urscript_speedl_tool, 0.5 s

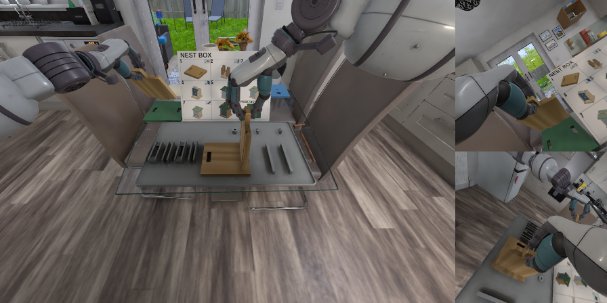R 54 256 401, 0 100 0, -100 0 0, 9, tips 21 41 153, 30 70 155, 6 71 154. L -323 224 620, 11 74 66, -12 67 -73, 9, tips 22 -44 153, 30 -73 155, 6 -74 155. Base. Head 0 46. Camera 470, 0 72 69, 100 0 0

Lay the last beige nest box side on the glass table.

speedl(in_tool([0.000, -0.001, -0.067, 0.00, 0.00, 0.00]), a=5) # right
rq_move(255) # right
set_thumb([0.000, 0.000, 0.000]) # right
set_index([0.000, 0.000, 0.000]) # right
set_middle([0.000, 0.000, 0.000]) # right
speedl(in_tool([0.000, 0.000, 0.000, 0.00, 0.00, 0.00]), a=5) # left
rq_move(255) # left
set_thumb([0.000, 0.000, 0.000]) # left
set_index([0.000, 0.000, 0.000]) # left
set_middle([0.000, 0.000, 0.000]) # left
set_base([0.000, 0.000, 0.000])
set_head([0.00, 0.00])
